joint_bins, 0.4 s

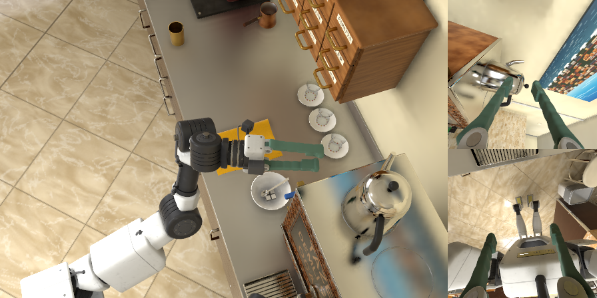R joints 170 -3 -117 62 64 115 -58, 474 35 282, -36 1 -93, 0 -100 0, 124. L joints 142 9 22 61 -82 -67 -25, 801 307 610, 93 -37 0, 6 14 99, 44. Torso joints 254. Camera 473 -31 1591, 13 39 -91, 95 -31 0

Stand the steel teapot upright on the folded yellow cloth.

129 129 129 128 127 128 128 255 126 146 71 140 126 188 173 91 126
